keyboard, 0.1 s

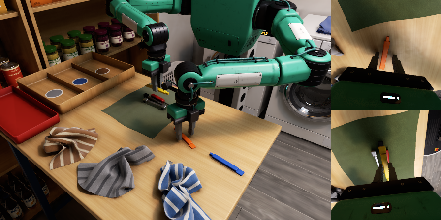R -36 482 833, 0 100 0, 63 0 77, 15. L 60 531 612, 0 100 0, 85 0 52, 39. Base. Camera 551, 0 58 81, 100 1 0

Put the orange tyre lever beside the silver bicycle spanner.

R> d3 f7 s1 x3 L> f1
